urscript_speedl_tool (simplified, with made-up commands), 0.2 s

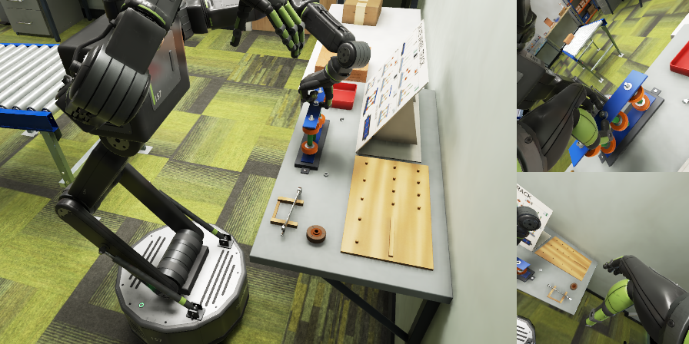R 3 318 707, 0 100 0, 96 0 -27, 96, tips 15 -12 123, 21 106 124, 4 106 125, -13 107 122, -28 104 102. L 145 657 1020, -1 100 0, 81 0 -58, 12, tips 18 -27 106, 18 -65 107, 6 -44 68, -10 -41 59, -22 -40 54. Base. Camera 1599, -2 67 75, 100 3 0

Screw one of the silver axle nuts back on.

right: speedl(in_tool([0.000, 0.000, 0.000, 0.00, 0.00, 0.00]), a=5)
right: rq_move(0)
right: set_thumb([0.000, 0.000, 0.000])
right: set_index([0.000, 0.000, 0.000])
right: set_middle([0.000, 0.000, 0.000])
right: set_ring([0.000, 0.000, 0.000])
right: set_little([0.000, 0.000, 0.000])
left: speedl(in_tool([-0.005, 0.001, 0.000, 0.00, -0.01, -0.48]), a=5)
left: rq_move(225)
left: set_thumb([0.000, 0.000, 0.000])
left: set_index([0.001, 0.003, 0.005])
left: set_middle([0.000, 0.001, 0.025])
left: set_ring([0.001, 0.005, 0.019])
left: set_little([-0.001, -0.005, 0.011])
set_base([0.000, 0.000, 0.00])
